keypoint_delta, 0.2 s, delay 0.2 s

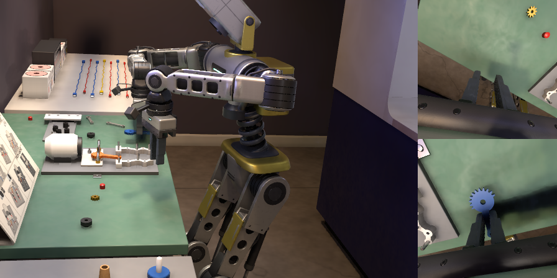R -197 601 1764, 0 100 0, -10 0 99, 11. L -98 515 1303, 0 100 0, -48 0 88, 26. Base. Camera 1547, 2 33 94, 100 -7 0

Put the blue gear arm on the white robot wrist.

R466461428503499511499499488 L500500500 B500500500
